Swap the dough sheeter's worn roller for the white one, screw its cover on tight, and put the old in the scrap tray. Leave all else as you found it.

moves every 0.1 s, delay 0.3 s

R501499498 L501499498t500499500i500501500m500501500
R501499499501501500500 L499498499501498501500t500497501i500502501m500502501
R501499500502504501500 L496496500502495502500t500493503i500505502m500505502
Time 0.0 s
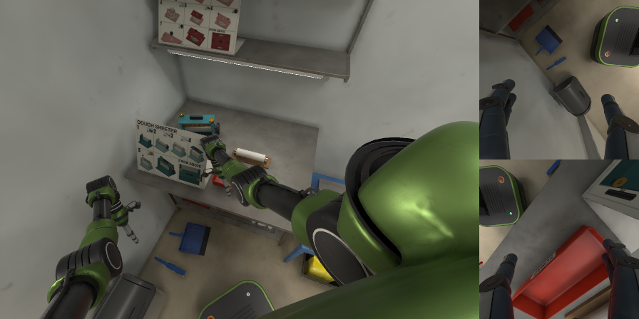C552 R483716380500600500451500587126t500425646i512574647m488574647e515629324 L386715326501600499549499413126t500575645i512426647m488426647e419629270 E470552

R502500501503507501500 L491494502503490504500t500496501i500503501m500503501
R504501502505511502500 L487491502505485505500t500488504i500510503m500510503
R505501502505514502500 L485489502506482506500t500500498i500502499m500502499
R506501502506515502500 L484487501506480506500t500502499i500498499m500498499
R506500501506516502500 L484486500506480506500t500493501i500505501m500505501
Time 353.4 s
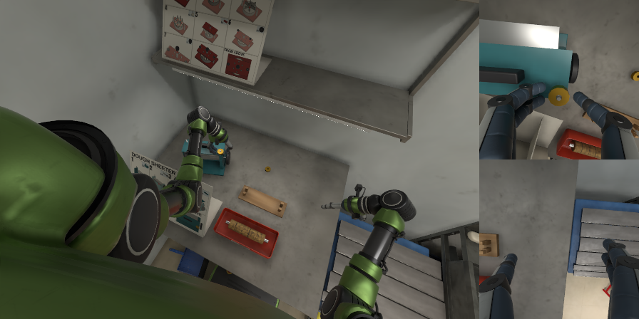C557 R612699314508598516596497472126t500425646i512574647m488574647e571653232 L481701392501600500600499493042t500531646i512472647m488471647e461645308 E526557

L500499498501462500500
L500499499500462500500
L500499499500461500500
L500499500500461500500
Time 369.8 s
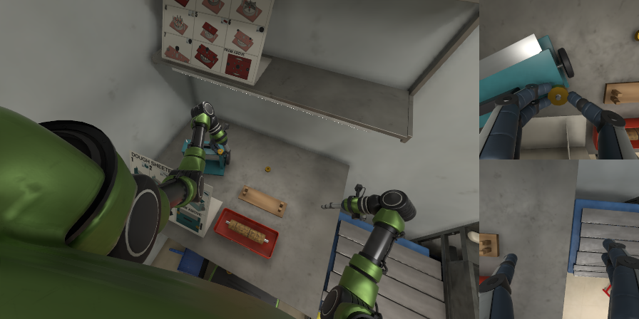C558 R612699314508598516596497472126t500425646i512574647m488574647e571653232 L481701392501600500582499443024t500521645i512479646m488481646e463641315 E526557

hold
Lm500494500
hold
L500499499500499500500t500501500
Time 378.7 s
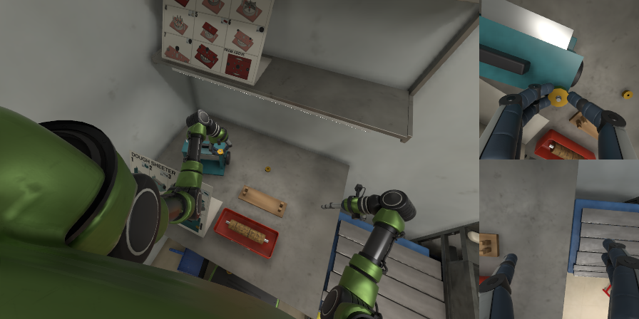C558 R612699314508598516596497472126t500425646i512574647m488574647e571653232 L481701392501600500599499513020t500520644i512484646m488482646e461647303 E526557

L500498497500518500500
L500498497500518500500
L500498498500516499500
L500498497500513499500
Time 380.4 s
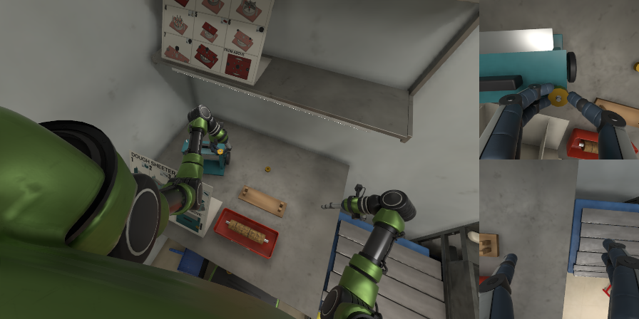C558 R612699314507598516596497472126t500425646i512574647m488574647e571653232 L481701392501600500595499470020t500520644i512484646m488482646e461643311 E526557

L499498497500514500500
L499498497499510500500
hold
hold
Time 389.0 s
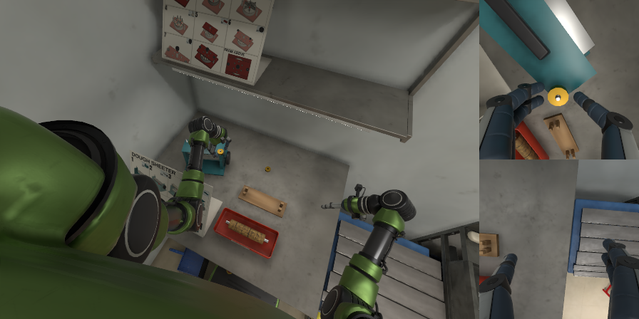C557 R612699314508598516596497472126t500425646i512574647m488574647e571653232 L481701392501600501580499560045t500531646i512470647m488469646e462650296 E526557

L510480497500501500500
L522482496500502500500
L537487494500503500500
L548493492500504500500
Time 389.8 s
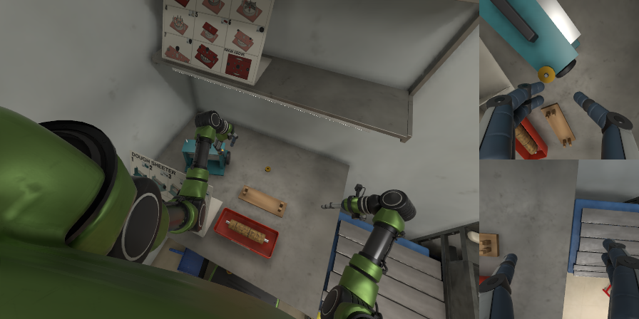C557 R612699314508598516596497472126t500425646i512574647m488574647e571653232 L494692390501600501582499557045t500531646i512469647m488470646e466650296 E526557

L553508492500504499500
L549515493500505499500
L543527495500505499500
L538537497501505500500
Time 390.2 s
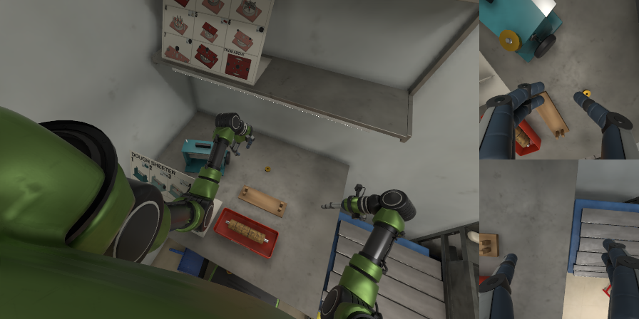C557 R612699314508598516596497472126t500425646i512574647m488574647e571653232 L513693388500600501585500553044t500531646i512469647m488470646e472648298 E526557

L534544498501505500500
L533546498501505499500
L533546499500504499500
L532545499500504499500
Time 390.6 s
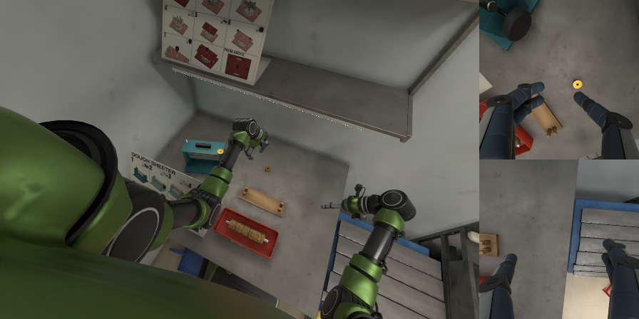C557 R612699314508598516596497472126t500425646i512574647m488574647e571653232 L528702386500600500588500548045t500531646i512469647m488470646e477647301 E526557

L527538499501504499500
L521529499
L512516499501502500500
L505507499
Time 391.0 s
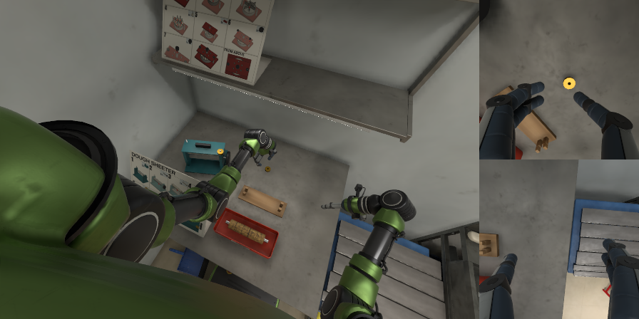C557 R612699314508598516596497472126t500425646i512574647m488574647e571653232 L539718386500600500590500543045t500531646i512469647m488470646e483642307 E526557

hold
L499499499
hold
hold
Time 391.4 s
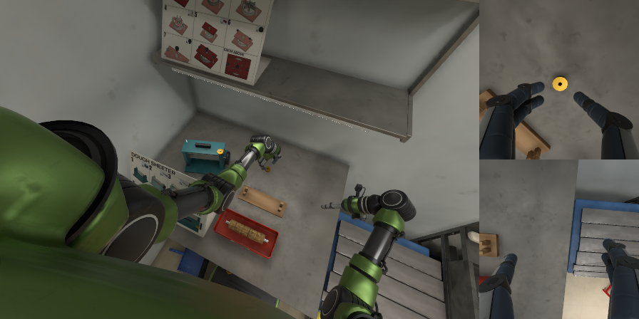C557 R612699314507598516596497472126t500425646i512574647m488574647e571653232 L544724386500600501591500541045t500531646i512469647m488470646e486640309 E526557

hold
hold
L499499500
hold
L499499500
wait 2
R499502499 L500501499
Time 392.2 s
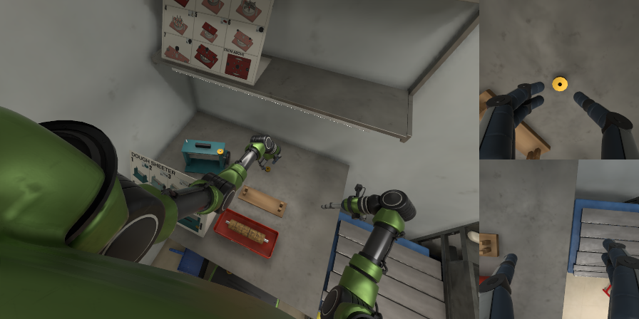C557 R612699314507598516596497472126t500425646i512574647m488574647e571653232 L544724386500600501591499541045t500531646i512469647m488470646e486640309 E526557

R499508499e501508501 L499507499e501507503
R499515499e501516501 L499514499e501514502
R499519499e501521502 L499519499e500520502
R499515499e501517502 L499516499e501517502
hold
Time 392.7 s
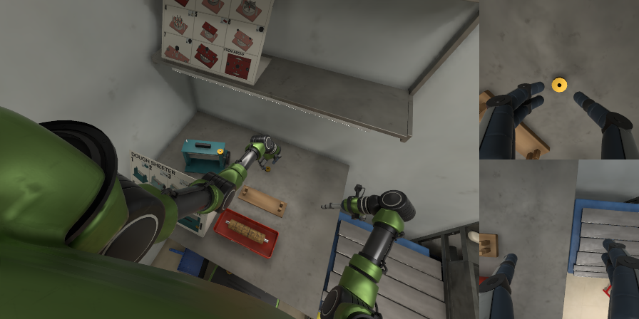C557 R612700314507598516596497472126t500425646i512574647m488574647e571653232 L544724387500600501591499541045t500531646i512469647m488470646e486640310 E526557

L499502499
hold
hold
hold
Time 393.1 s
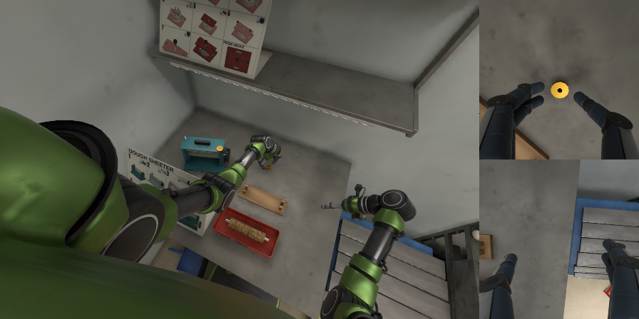C558 R612699314507598516596497472126t500425646i512574647m488574647e571653232 L544724386500600501591499541045t500531646i512469647m488470646e486640309 E526557

hold
L501502500
L501505500
L501509499
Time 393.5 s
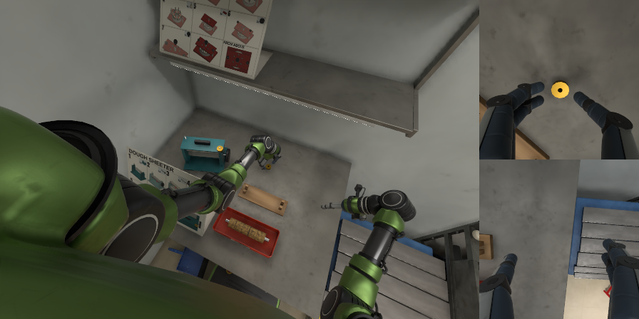C557 R612699314507598516596497472126t500425646i512574647m488574647e571653232 L544724387500600501591499541045t500531646i512469647m488470646e486640310 E526557

L500511498
L500510498
L500509499
L499506500
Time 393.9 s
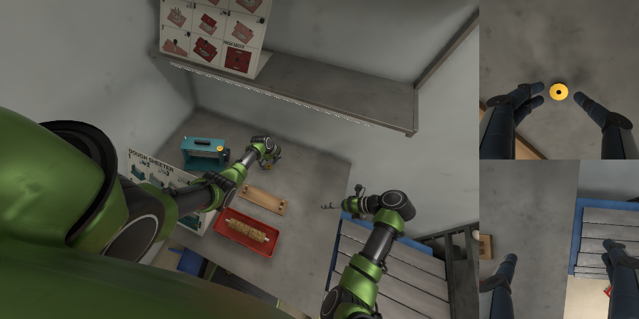C557 R612699314507598516596497472126t500425646i512574647m488574647e571653232 L544727387500600501591499541045t500531646i512469647m488470646e487639311 E526557

L499505499
hold
hold
hold
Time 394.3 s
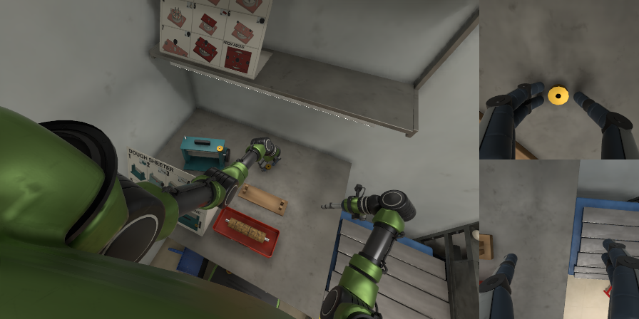C557 R612699314507598516596497472126t500425646i512574647m488574647e571653232 L544730387500600501591499541045t500531646i512469647m488470646e488638313 E526557

L499499499
hold
Lt500494500i500505500m500505500
hold
Lt500494500i500505500
Lt500494500i500505500m500504500
Lt500494500i500505500m500504500
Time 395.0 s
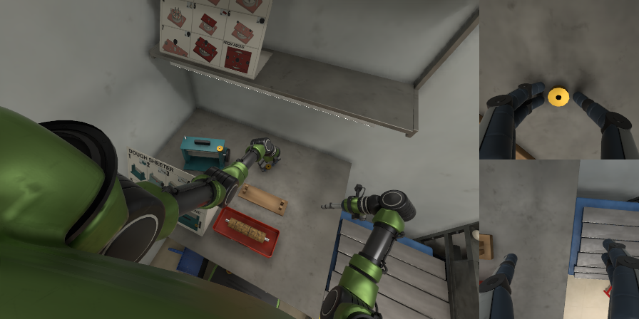C557 R612699314507598516596497472126t500425646i512574647m488574647e571653232 L544730387500600501591499541037t500527646i512473647m488473646e488637313 E526557

Lt500494500i500505500m500504500
Lt500494500i500505500m500504501
Lt500499500i500501500m500504501
Lt500498499i500502499m500501500
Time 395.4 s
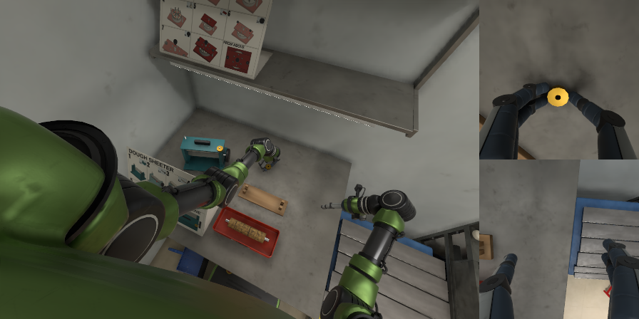C557 R612699314507598516596497472126t500425646i512574647m488574647e571653232 L544730387500600501591499541025t500520646i512478647m488477646e488637313 E526557

Lt500492497i500507498m500505498
Lt500485494i500511496m500509496
Lt500481492i500515495m500513495
hold
Lt500484494
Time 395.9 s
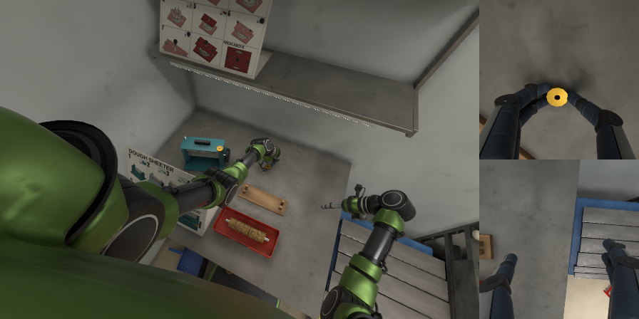C557 R612699314507598516596497472126t500425646i512574647m488574647e571653232 L544730387500600501591499541023t500519646i512479647m488479647e488637313 E526557

hold
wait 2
L499490499
L498479499500499499500
L493465499500497499500
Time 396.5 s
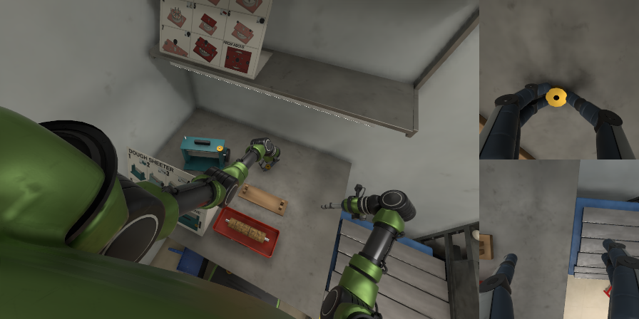C557 R612699314507598516596497472126t500425646i512574647m488574647e571653232 L544730387500600501591499541021t500517645i512479646m488479646e488637313 E526557

L486456497500493500500
L479450496500490500500
L475448496500488500500
L474448496500487500500
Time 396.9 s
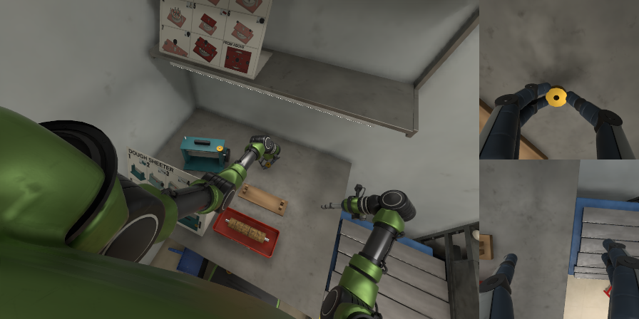C557 R612699314507598516596497472126t500425646i512574647m488574647e571653232 L542721386501600501590499544021t500517645i512479646m488479646e484642307 E526557

L474448497499486500500
L474449496499486501500
L474450497499486501500
L471455498500486501500
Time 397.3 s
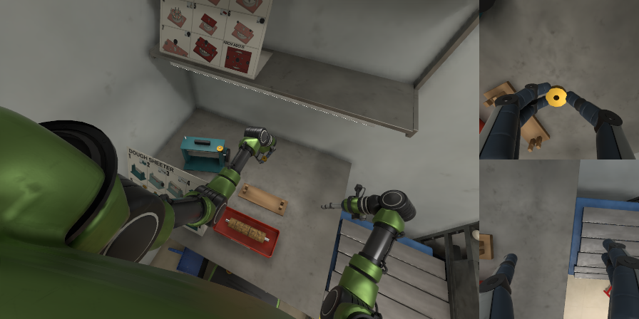C557 R612699314507598516596497472126t500425646i512574647m488574647e571653232 L535703386501600501582498557021t500517645i512479646m488479646e478647300 E526557

L466462501500486500500
L458476506500487500500
L451487512500487500500
L446496514499487501500
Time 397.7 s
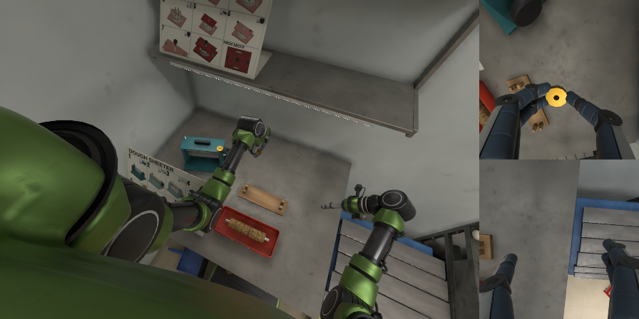C557 R612699314507598516596497472126t500425646i512574647m488574647e571653232 L526689385501600501573499568021t500517645i512479646m488479646e476648297 E526557

L445498515499487501500
L445498515500487500500
L445498515500487500500
L445497514500487500500
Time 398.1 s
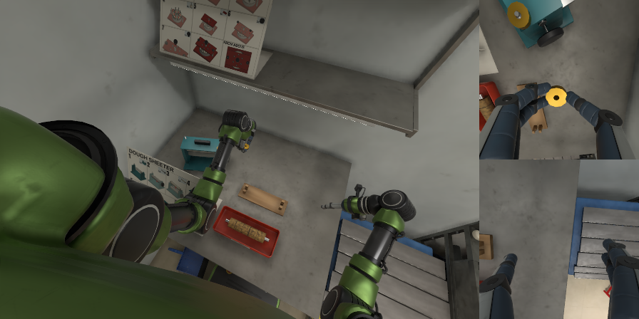C557 R612699314507598516596497472126t500425646i512574647m488574647e571653232 L508685389501600501560499580021t500517645i512479646m488479646e470649296 E526557

L446497514500487501500
L447497514500487501500
L447498515500487501500
L446498515500487501500
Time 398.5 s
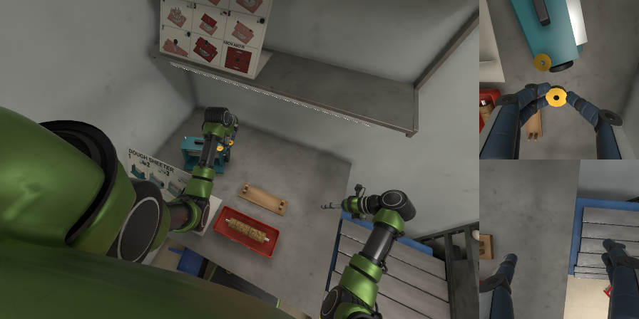C557 R612699314507598516596497472126t500425646i512574647m488574647e571653232 L490684395501600501547499588021t500517645i512479646m488479646e466649297 E526557

L445499514501487500500t500485494m500514495
L444499514501487500500
L444498514501487500500
L445497514500487501500
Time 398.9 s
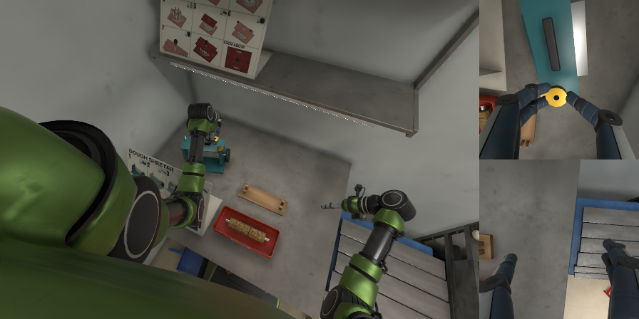C557 R612699314507598516596497472126t500425646i512574647m488574647e571653232 L472684400500600501533499594021t500517645i512479646m488479646e462648300 E526557

L446498513500487501500
L446501514500486501500
L448506514500486500500
L456509513500487500500
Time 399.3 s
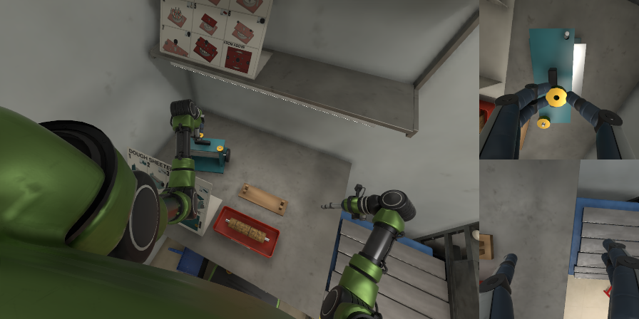C557 R612699314508598516596497472126t500425646i512574647m488574647e571653232 L453684406500600501518499598021t500517645i512479646m488479646e457646305 E526557

L467509509500490501500
L480505505501494501500
L492501501501497501500
L498499499
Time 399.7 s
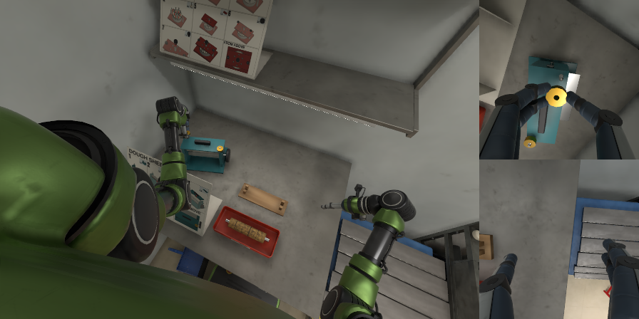C557 R612699314508598516596497472126t500425646i512574647m488574647e571653232 L438687410501600500503500600021t500517645i512479646m488479646e452644309 E526557

hold
hold
hold
hold
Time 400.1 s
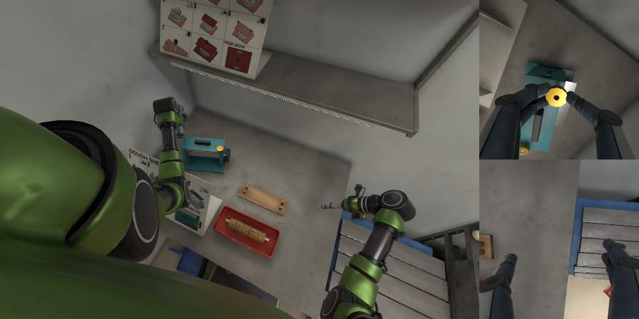C557 R612699314508598516596497472126t500425646i512574647m488574647e571653232 L435687411500600501500499600021t500517645i512479646m488479646e452644310 E526557

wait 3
L501500498498500500500
L502502498497500500500
L502504499
L502504499
L501503499
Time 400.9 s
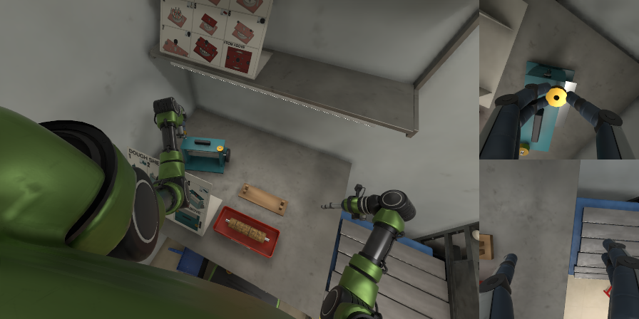C557 R612699314508598516596497472126t500425646i512574647m488574647e571653232 L435687411500600501500499600021t500517645i512479646m488479646e452644310 E526557

hold
Lt500486495
hold
hold
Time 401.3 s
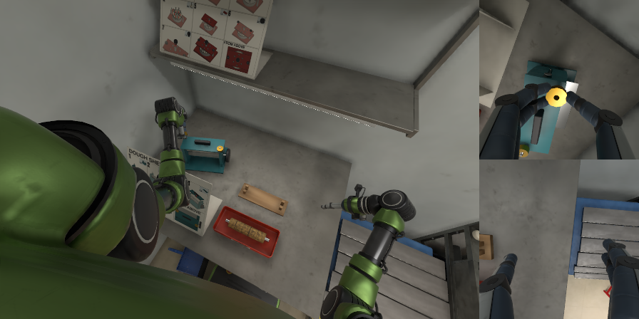C557 R612699314508598516596497472126t500425646i512574647m488574647e571653232 L436689411500600498500502600021t500517645i512479646m488479646e452643311 E526557

L500500499
L500501499
L500502499
L500502499
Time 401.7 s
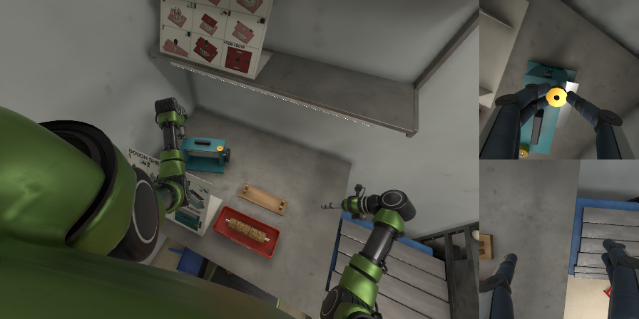C557 R612699314508598516596497472126t500425646i512574647m488574647e571653232 L436689411500600498500502600021t500518645i512480646m488479646e452643311 E526557

L500502498
L500502498
hold
hold
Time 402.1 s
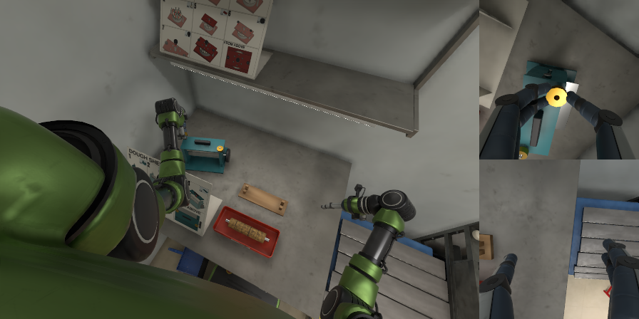C557 R612699314508598516596497472126t500425646i512574647m488574647e571653232 L436690411500600498500502600021t500518645i512480646m488479646e452643311 E526557

hold
L501500499
L501502499
L500503499
L500503499
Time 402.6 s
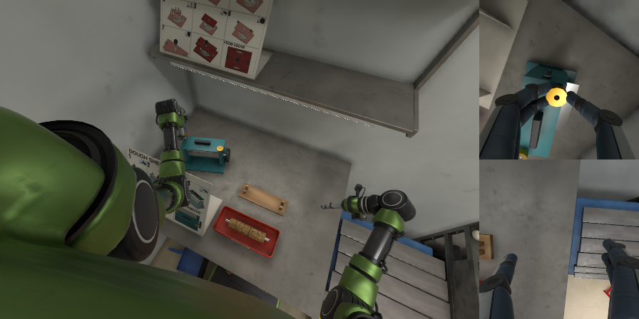C557 R612699314508598516596497472126t500425646i512574647m488574647e571653232 L436691411500600498500502600021t500518645i512480646m488479646e452643311 E526557

L500503499
L500503499
hold
L500502498
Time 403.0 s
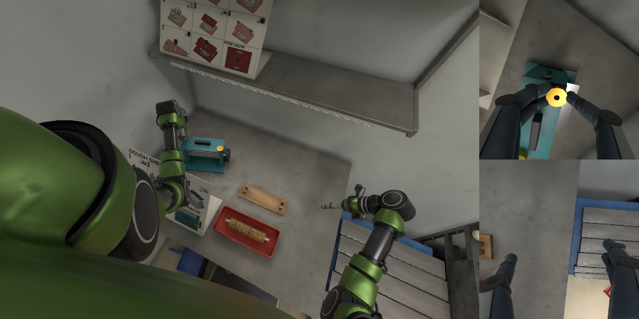C557 R612699314508598516596497472126t500425646i512574647m488574647e571653232 L436692411500600498500502600021t500518645i512480646m488479646e452643311 E526557

hold
L500501498
L500500499
hold
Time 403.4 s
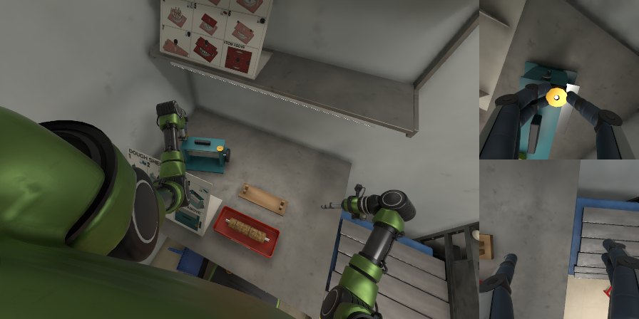C557 R612699314508598516596497472126t500425646i512574647m488574647e571653232 L436693411500600498500502600021t500518645i512480646m488479646e452643311 E526557

L500499499
hold
hold
L500499499500504500500
